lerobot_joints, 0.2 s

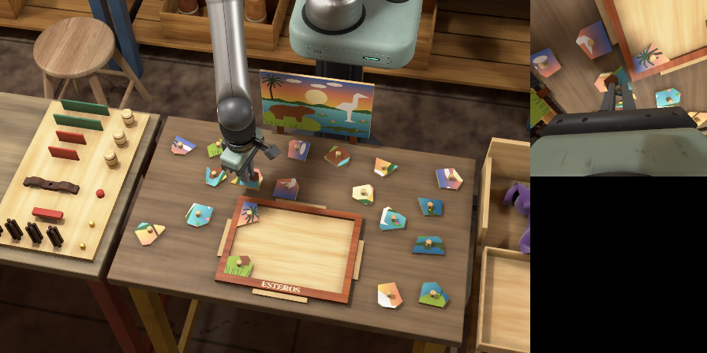R joints 42 47 38 103 -37 44 -58, 542 -113 66, -1 4 -100, 96 -29 -2, 11. Torso joints 588. Base. Camera 1502 222 1480, -55 -17 -81, -22 97 -5
{"j1.pos": 41.9, "j2.pos": 46.7, "j3.pos": 38.2, "j4.pos": 103.5, "j5.pos": -36.9, "j6.pos": 44.0, "j7.pos": -57.6, "grip.pos": 10, "t1.pos": 587.7, "forward.pos": 0.0, "left.pos": 0.0, "turn_left.pos": 0.0}

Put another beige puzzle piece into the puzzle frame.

{"j1.pos": 39.5, "j2.pos": 46.3, "j3.pos": 36.0, "j4.pos": 102.2, "j5.pos": -36.0, "j6.pos": 42.7, "j7.pos": -51.2, "grip.pos": 8, "t1.pos": 587.7, "forward.pos": 0.0, "left.pos": 0.2, "turn_left.pos": 0.0}
